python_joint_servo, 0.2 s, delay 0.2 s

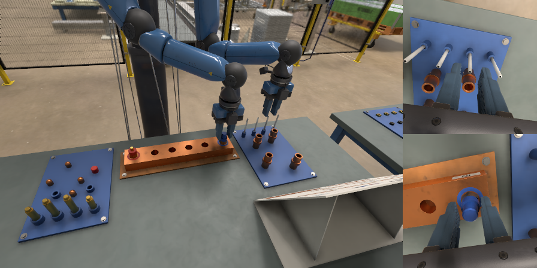R joints -53 36 45 0 -81 53, 409 226 70, 0 0 -100, -1 100 0, 32. L joints 37 0 106 0 -105 -36, 361 426 112, 0 0 -100, -1 100 0, 26. Torso joints 845. Base. Camera 912 -15 539, -72 22 -65, 25 97 5
right.servo_j([-0.931, 0.629, 0.785, -0.002, -1.416, 0.920])
right.gripper.move(0.032)
left.servo_j([0.641, -0.008, 1.844, -0.002, -1.834, -0.629])
left.gripper.move(0.026)
torso.move(0.845)
base.move(0.000, 0.000, 0.000)

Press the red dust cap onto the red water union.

right.servo_j([-0.885, 0.613, 0.930, -0.001, -1.545, 0.873])
left.servo_j([0.640, -0.009, 1.844, -0.002, -1.833, -0.627])
